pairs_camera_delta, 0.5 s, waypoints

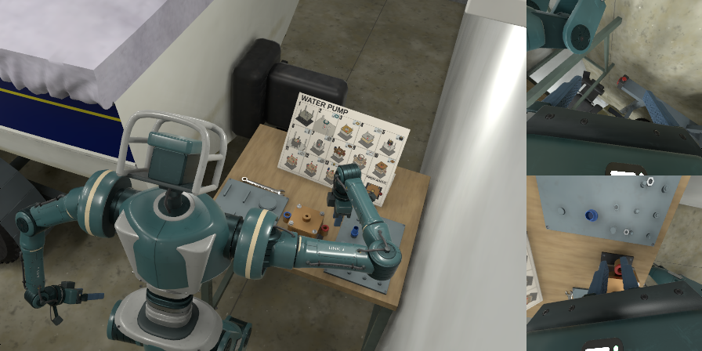R 238 141 1743, -6 69 72, 1 72 -69, 23. L -622 423 1933, 57 13 81, -82 -1 58, 110. Base. Camera 2283, 6 -69 -72

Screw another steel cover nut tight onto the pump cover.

R: position x=+76 y=+95 z=-5 rotation rx=+3.3 ry=-37.5 rz=-39.6 | L: position x=+0 y=+0 z=+0 | base forward=+0 left=+0 turn_left=+0.0
